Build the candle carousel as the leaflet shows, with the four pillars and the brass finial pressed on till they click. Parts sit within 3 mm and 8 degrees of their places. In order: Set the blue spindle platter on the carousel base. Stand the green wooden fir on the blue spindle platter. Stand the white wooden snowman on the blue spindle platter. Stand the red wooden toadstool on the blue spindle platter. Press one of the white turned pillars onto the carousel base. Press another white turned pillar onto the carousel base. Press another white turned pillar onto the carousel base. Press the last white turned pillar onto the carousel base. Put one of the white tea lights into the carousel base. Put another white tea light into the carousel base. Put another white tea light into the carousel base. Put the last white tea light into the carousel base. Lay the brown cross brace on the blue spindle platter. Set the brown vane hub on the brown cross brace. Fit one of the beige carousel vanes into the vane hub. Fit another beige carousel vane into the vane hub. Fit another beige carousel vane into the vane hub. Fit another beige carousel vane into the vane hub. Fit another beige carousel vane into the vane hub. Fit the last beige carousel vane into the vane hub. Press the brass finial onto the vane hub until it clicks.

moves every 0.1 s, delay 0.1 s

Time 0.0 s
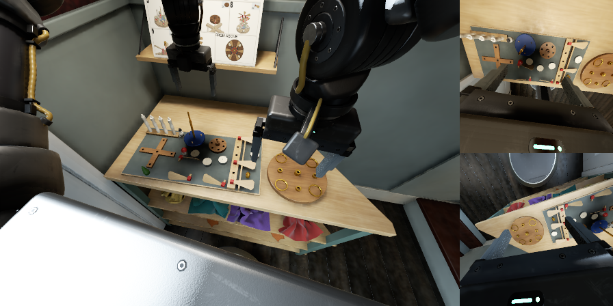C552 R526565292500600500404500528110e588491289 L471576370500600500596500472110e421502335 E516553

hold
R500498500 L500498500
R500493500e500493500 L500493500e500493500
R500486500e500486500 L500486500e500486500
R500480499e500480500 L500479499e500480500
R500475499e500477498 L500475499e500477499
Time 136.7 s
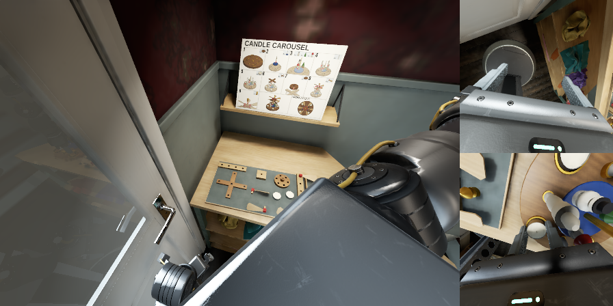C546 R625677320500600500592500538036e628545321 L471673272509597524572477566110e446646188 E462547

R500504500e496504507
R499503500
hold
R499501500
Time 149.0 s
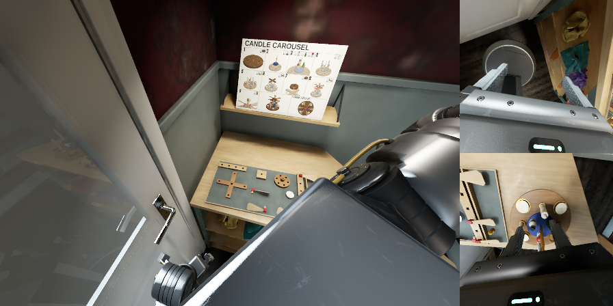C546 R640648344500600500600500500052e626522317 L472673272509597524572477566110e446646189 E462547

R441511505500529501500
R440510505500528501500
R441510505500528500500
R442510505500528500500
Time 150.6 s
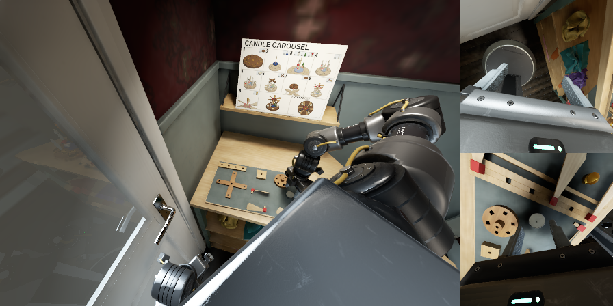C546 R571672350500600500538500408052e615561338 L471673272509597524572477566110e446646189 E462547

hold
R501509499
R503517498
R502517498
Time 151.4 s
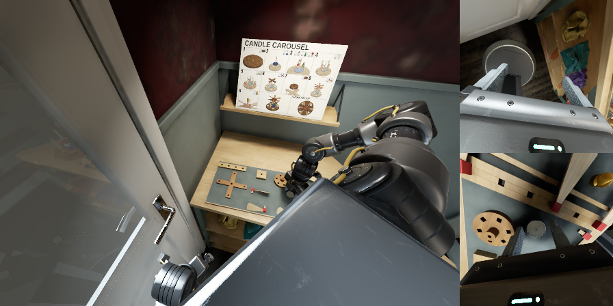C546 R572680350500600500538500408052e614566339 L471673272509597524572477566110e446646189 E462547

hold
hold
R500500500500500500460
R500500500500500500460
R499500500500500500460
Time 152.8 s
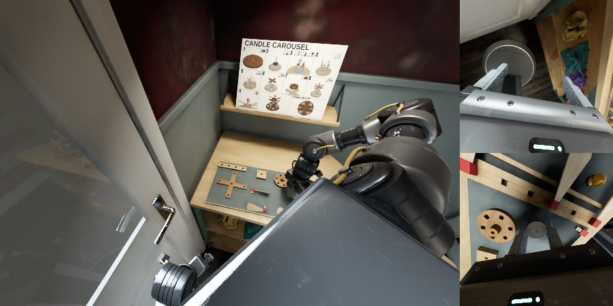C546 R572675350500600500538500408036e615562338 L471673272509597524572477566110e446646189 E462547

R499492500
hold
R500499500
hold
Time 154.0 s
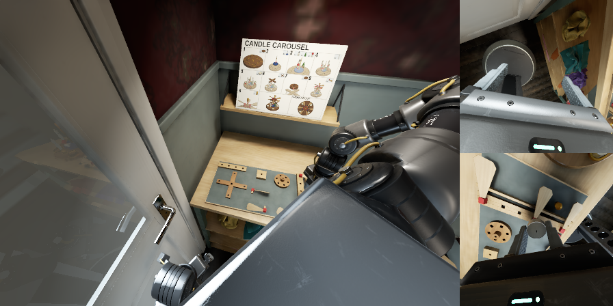C546 R589660342500600500538500408036e623543330 L471673272509597524572477566110e446646189 E462547

R552484478
R553484477
R553484476
R552483475
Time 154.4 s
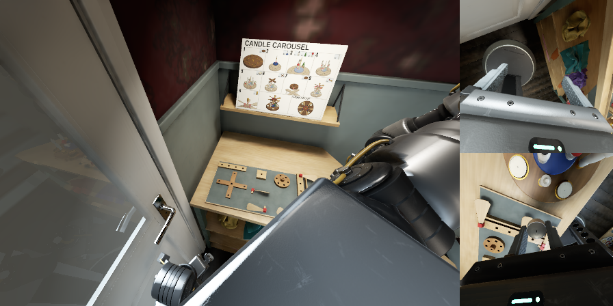C546 R613653332500600500538500408036e627524317 L472673272509597524572477566110e446646189 E462547

R551483474
R550485474
R551486475e504486479
R552489475
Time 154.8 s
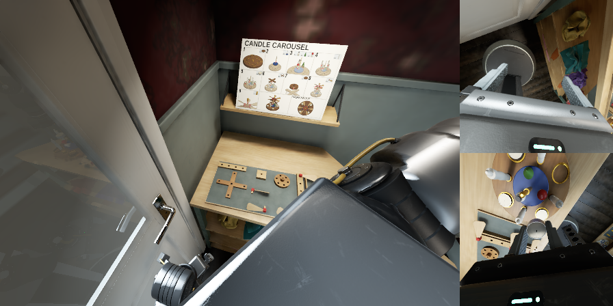C546 R634647322500600500538500408036e628516309 L472673272509597524572477566110e446646189 E462547

R551493476
R545502480
R535511485
R523521491
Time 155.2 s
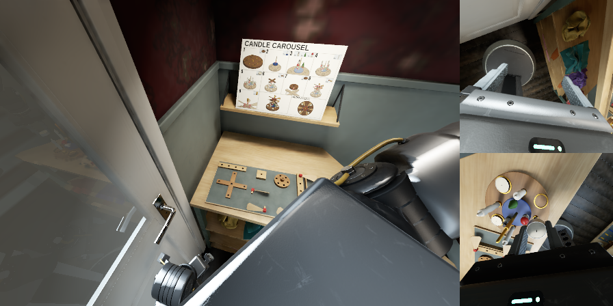C546 R653647314499600500538500408036e630518305 L471673272509597524572477566110e446646189 E462547

R513527495
R506530498
R502530499
R500530500500500499500
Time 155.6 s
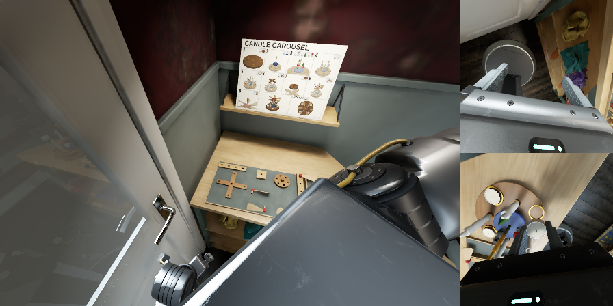C546 R656659312499600500538500408036e633530307 L471673272509597524572477566110e446646188 E462547

R500528502
R503521505501500498500e490527532
R501517502500500499500e480530548
R497516496e481531541
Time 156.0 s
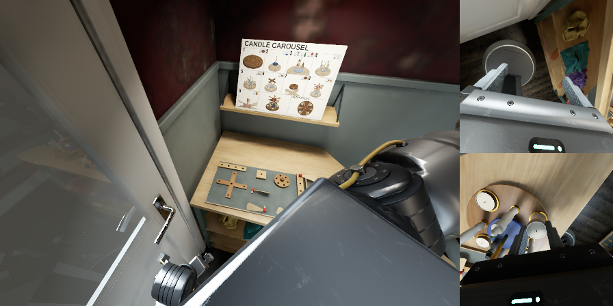C546 R657668314501600500538500408036e629541320 L471673272509597524572477566110e445646189 E462547

R496515497e488528523
R499512498
R500511498
R500508498
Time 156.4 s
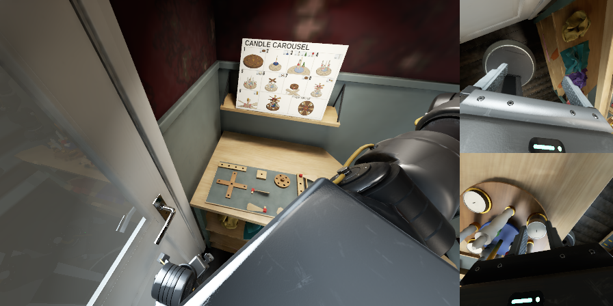C546 R656674312500600500538500408036e626550326 L471673272509597524572477566110e446646189 E462547

R500505499
R500501501500500500500
hold
hold
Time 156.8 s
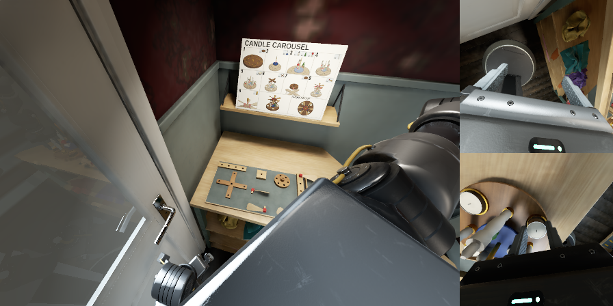C546 R656675312500600500538500408036e625553327 L471673272509597524572477566110e446646188 E462547

R500500499
hold
hold
R500500499
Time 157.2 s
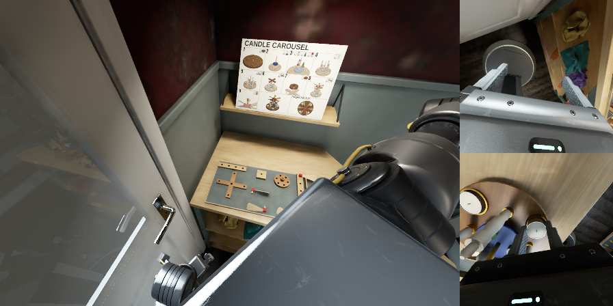C546 R656675312500600500538500408036e625553327 L471673272509597524572477566110e446646189 E462547

R500501499
R500502499
R501503499
R501504500
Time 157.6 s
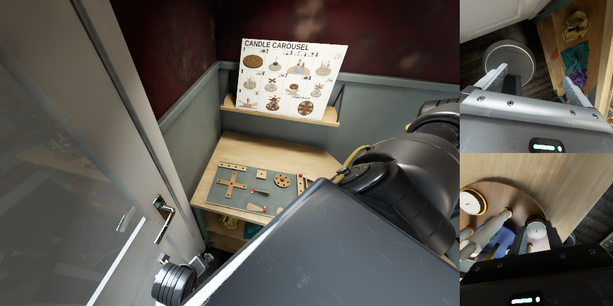C546 R656676312500600500538500408036e625554328 L471673272509597524572477566110e446646189 E462547

R500505500
R499505499
R499504499
hold
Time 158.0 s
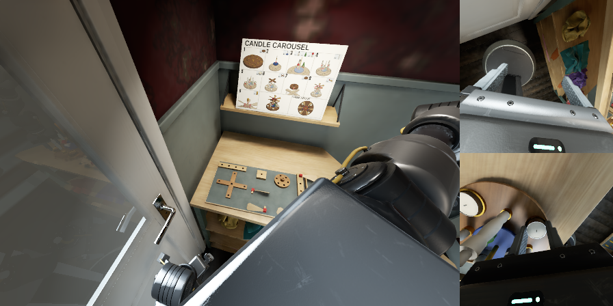C546 R656678312500600500538500408036e624556328 L472673272509597524572477566110e446646189 E462547

hold
hold
R500501499500500500514
R500501499500500500508
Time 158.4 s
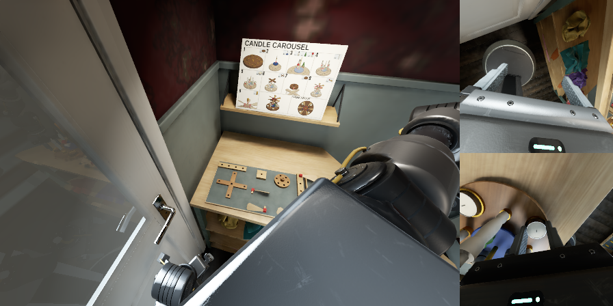C546 R656678312500600500538500408037e624557328 L472673272509597524572477566110e446646189 E462547

hold
hold
R501498499
R501488499
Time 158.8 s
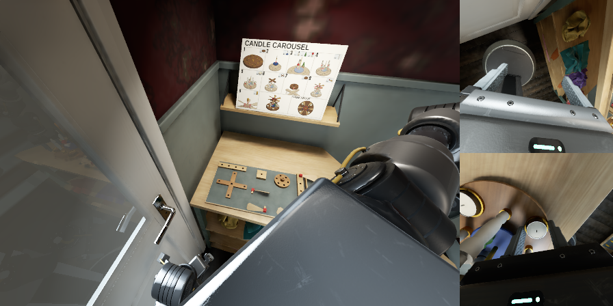C546 R656679312500600500538500408046e624558328 L471673272509597524572477566110e446646188 E462547

R500476499e506470493 Le499500500
R499460499e504455493
R500449499e499448496
R501442501
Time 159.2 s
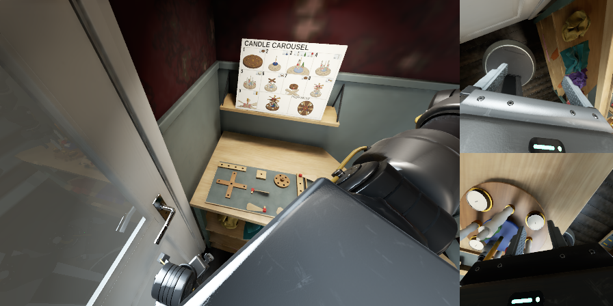C546 R656664312501600500538500408044e625541326 L471673272509597524572477566110e445646189 E462547

R498444503
R484456506
R467470510500499501500
R454488516
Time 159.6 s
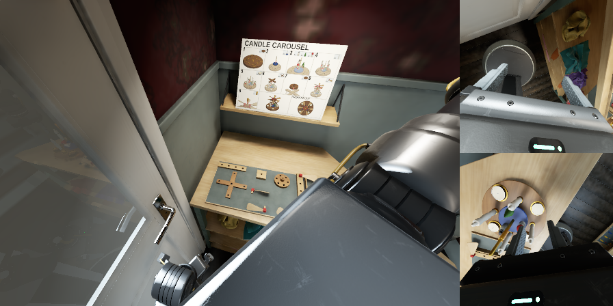C546 R652647313501600500538500408044e622525324 L471673272509597524572477566110e445646189 E462547

R448501519500499501524
R446508520500499501500
R445509520499498500500
R446509520
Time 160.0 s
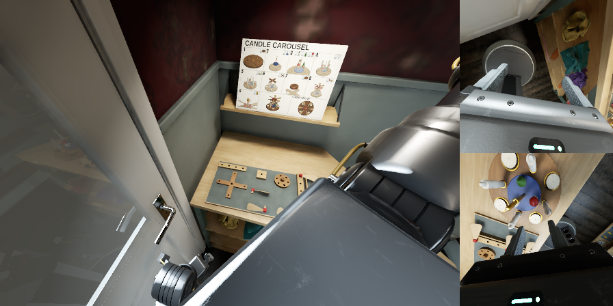C546 R629647322500600500541500409061e617516326 L471673272509597524572477566110e445646189 E462547

R445508519500499500500
R446507519500499500500
R446506518500498500500
R445506518
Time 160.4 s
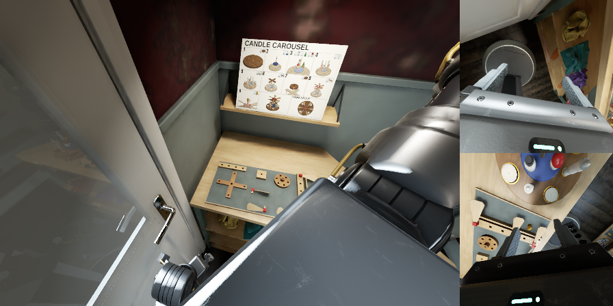C546 R607650329501600500542500409068e615518330 L472673272509597524572477566110e445646189 E462547

R445507518500499501500
R445507519500498501500
R444507520
R445507519500498500500
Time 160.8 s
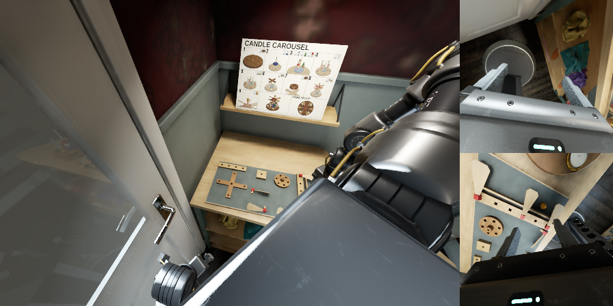C546 R584653337500600500544500410068e616529335 L471673272509597524572477566110e445646189 E462547

R445507519
R446507519500499500500
R449506519
R456506517500499499500
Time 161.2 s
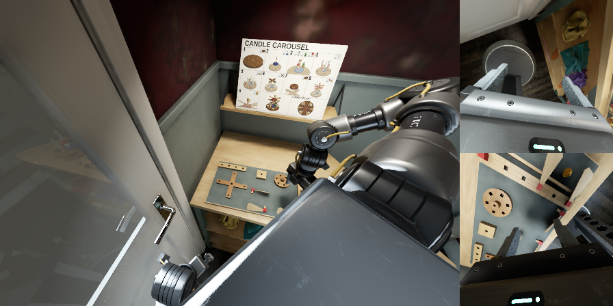C546 R565656343499600500546500411068e617549337 L471673272509597524572477566110e445646189 E462547

R464505514e476560511
R468504511501498499500e472527519
R468503511e470509524
R465504512500499500500e467504526
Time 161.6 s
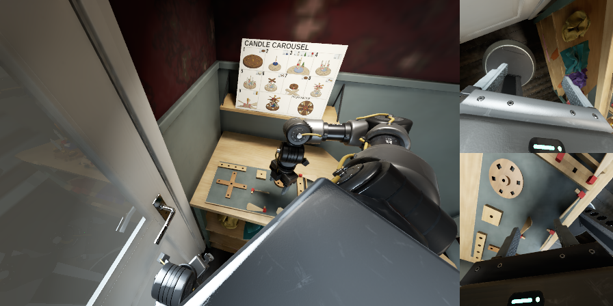C546 R550657349500600500547500412068e609575341 L471673272509597524572477566110e445646189 E462547

R463504513500499500500e463503526
R457504516e457504527
R451505518500498500500e451504527
R445506520e445504526
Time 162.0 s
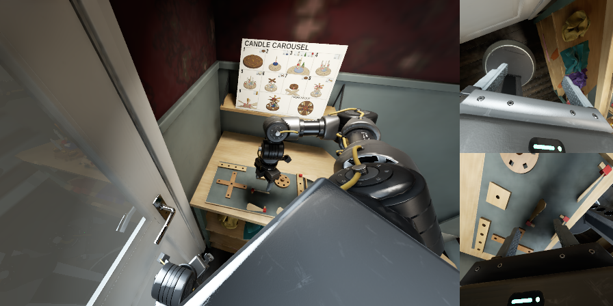C546 R531660356500600500548500413068e588578354 L471673272509597524572477566110e445646189 E462547

R443506519500498500500e443499524
R444506518e444494521
R446506518501499500500e444489518
R457510515501499500500e453490513
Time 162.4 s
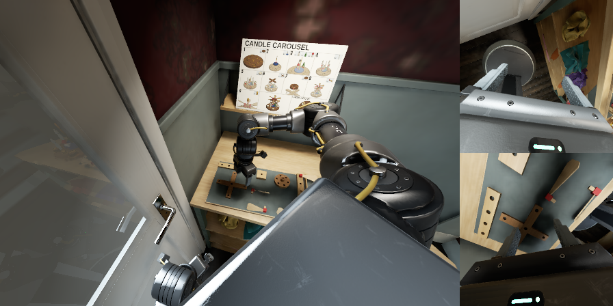C546 R508663363500600499550499414068e565576363 L472673272509597524572477566110e445646189 E462547

R472515511e467495507
R486516505e483501502
R495512502e493503500
R500508500
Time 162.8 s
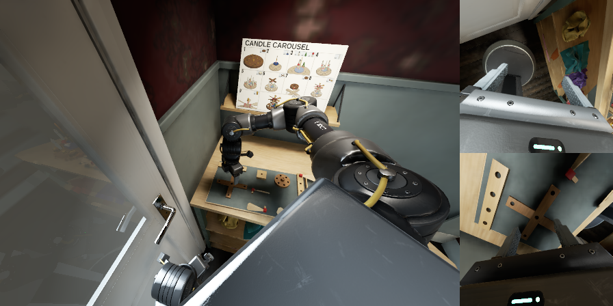C546 R501668366500600500551500414068e556575365 L472673272509597524572477566110e446646189 E462547

hold
hold
hold
hold
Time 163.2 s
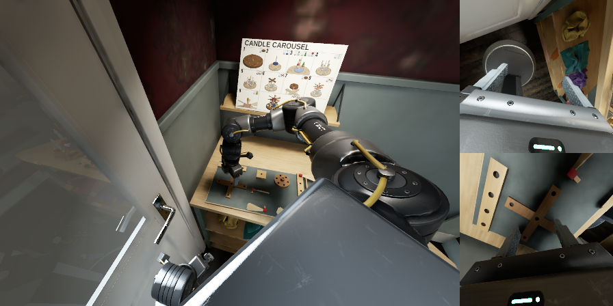C546 R501669366500600500551500414068e556576364 L472673272509597524572477566110e446646189 E462547

R500508500
R500516500
R500523499
R501524499
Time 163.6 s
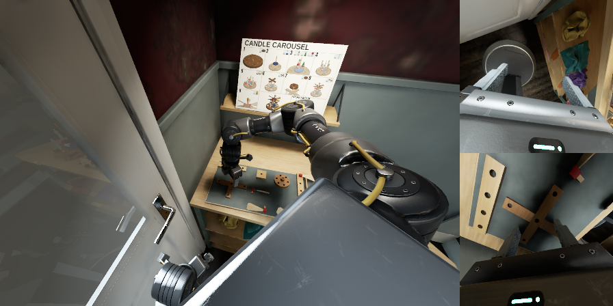C546 R500674366500600500551500414068e554579364 L471673272509597524572477566110e445646189 E462547

R501520499
R500513500
R499508500
R500506499
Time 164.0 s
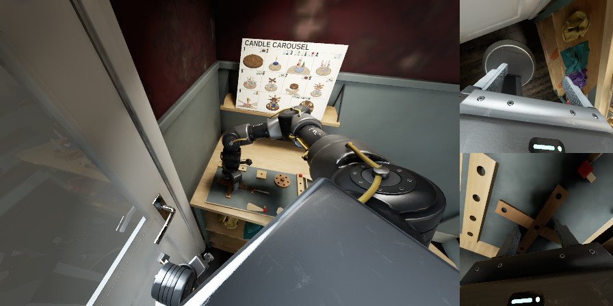C546 R500681366500600500551500414068e553582362 L471673272509597524572477566110e445646189 E462547

R500504499
hold
hold
R500499500500500500460
R500499500500500500460
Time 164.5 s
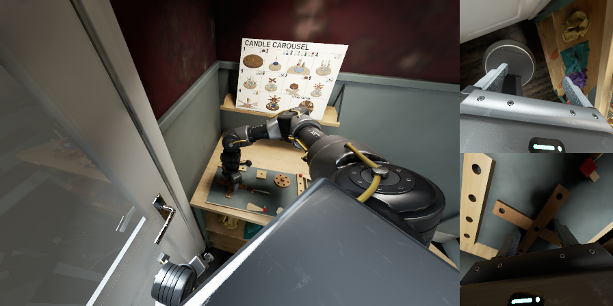C546 R500682366500600500551500414068e553583362 L471673272509597524572477566110e445646189 E462547

R500500500500500500460
R500500500500500500460
R501500500500500500490
R500500500500500500490
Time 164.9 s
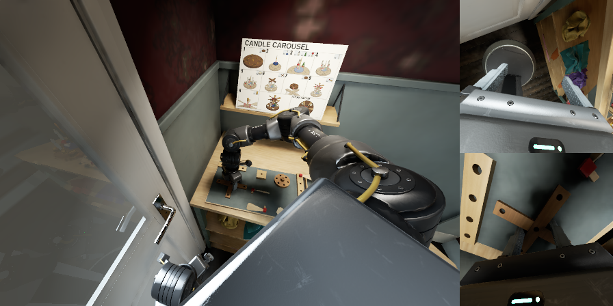C546 R501682366500600500551500414052e553583362 L472673272509597524572477566110e445646189 E462547

R500499500500500500490
R500494500
R500488500
R500483500
R500481500
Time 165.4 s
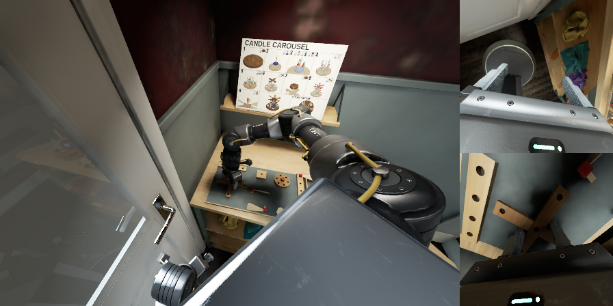C546 R501679366500600500551500414052e554582363 L472673272509597524572477566110e445646189 E462547

R500484500
R500490500
R501495500
hold
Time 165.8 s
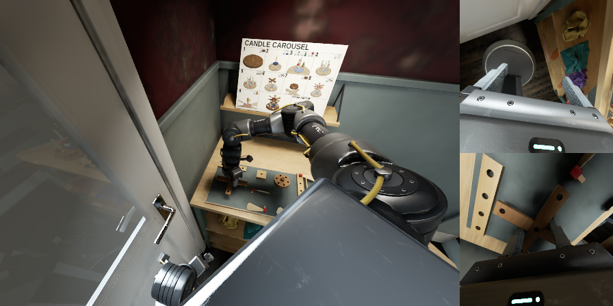C546 R501673366500600500551500414052e556578364 L472673272509597524572477566110e445646189 E462547

hold
hold
R510496497
R523492493
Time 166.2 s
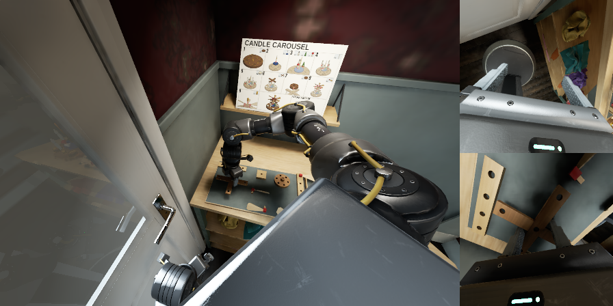C546 R502672366500600500551500414052e557578364 L472673272509597524572477566110e446646189 E462547

R538487489
R549484487e548483494
R555482486
R555483486499499500500
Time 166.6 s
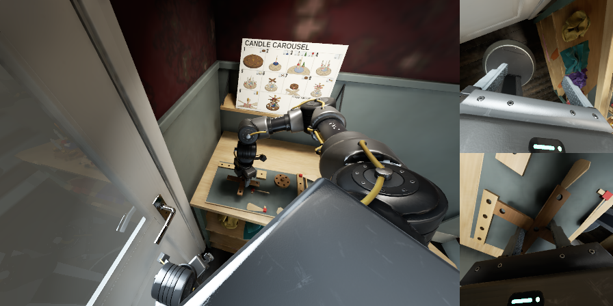C546 R517667362500600501551501414052e570574362 L471673272509597524572477566110e445646189 E462547

R555482486
R554481486
R554481486
R555482486
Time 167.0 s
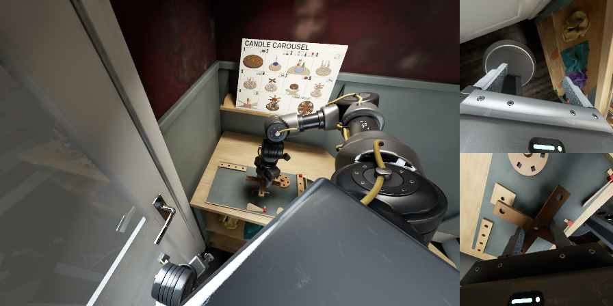C546 R542659356500600500552500414052e597564352 L471673272509597524572477566110e445646189 E462547

R557483486
R556483485
R556482485
R556481485500499500500
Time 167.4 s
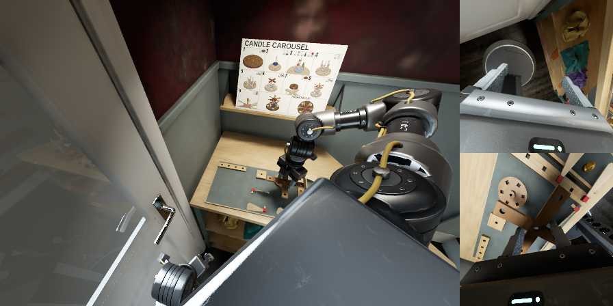C546 R562653351500600500552500414052e613557341 L471673272509597524572477566110e445646189 E462547

R556480485e538473449
R556480486e534475446
R556481486e529476445
R556481486e523477446
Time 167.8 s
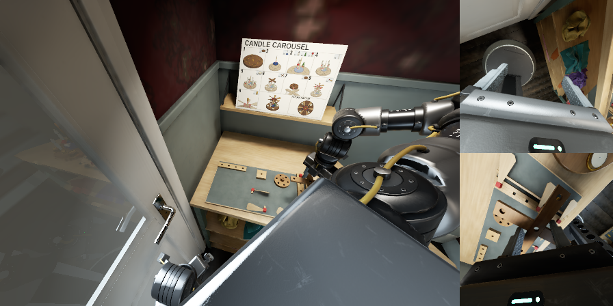C546 R589644344499600500552500415052e632543315 L471673272509597524572477566110e445646189 E462547

R555482485e518478448
R555481486e514481449
R556481487
R556480488
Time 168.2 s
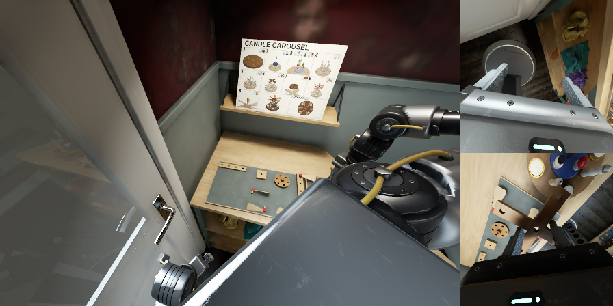C546 R611636339499600500552500415052e638535294 L471673272509597524572477566110e445646189 E462547

R556480488
R554482487
R552485487e500488475
R549491487500499499500e500493481
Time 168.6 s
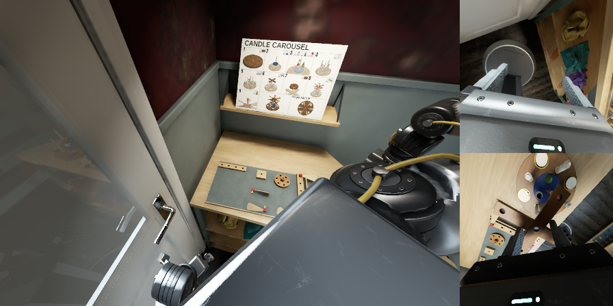C546 R634629333499600500552500415052e639528281 L471673272509597524572477566110e445646189 E462547

R535504491e501502492
R520516494e502508499
R507518498e502510503
R502512500e502508501
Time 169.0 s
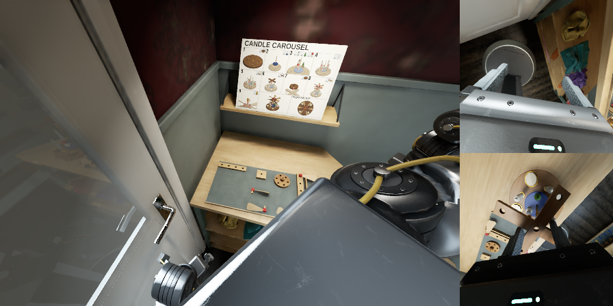C546 R643632331500600500553500415052e639529279 L471673272509597524572477566110e445646189 E462547

R500505500e501504500
hold
hold
hold
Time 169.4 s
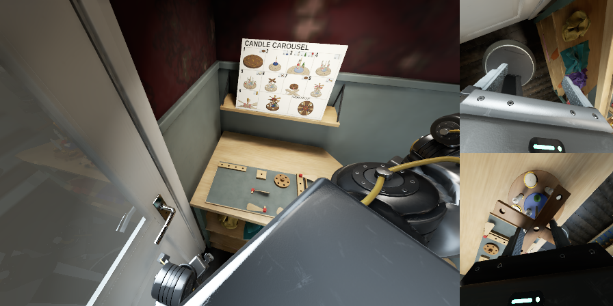C546 R644635331500600500553500415052e640531279 L471673272509597524572477566110e445646189 E462547

hold
R500501499501500501500
R500502498
R501503498
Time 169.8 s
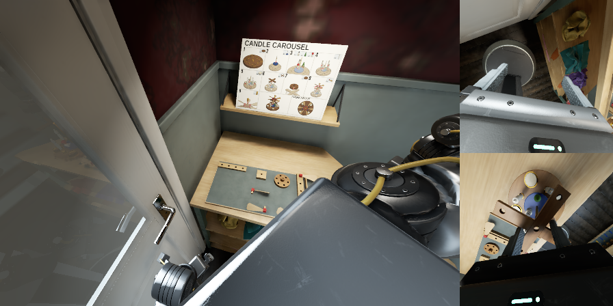C546 R644635330499600501553501415052e640531279 L471673272509597524572477566110e445646188 E462547

R500504498
R499506500
R499508500
R500511500
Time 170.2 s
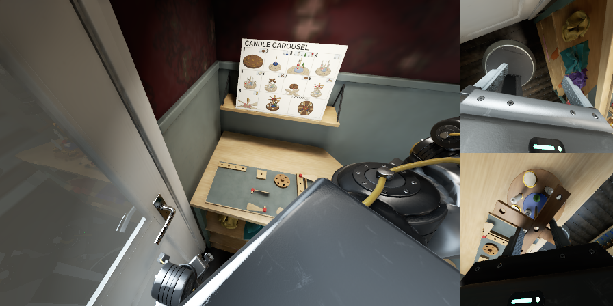C546 R644637330499600501553501415052e640533279 L471673272509597524572477566110e445646189 E462547

R500514499
R500516499
R501517499
R500513499
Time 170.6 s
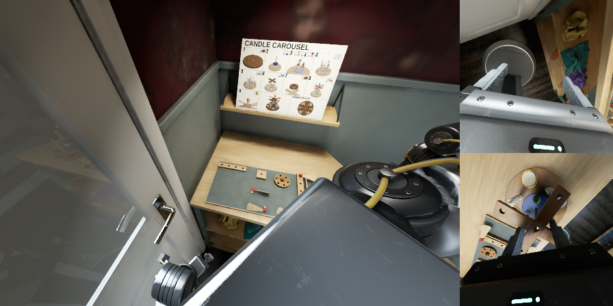C546 R644644330499600501553501415052e640537281 L471673272509597524572477566110e445646189 E462547

R499508500
hold
R500501499
hold
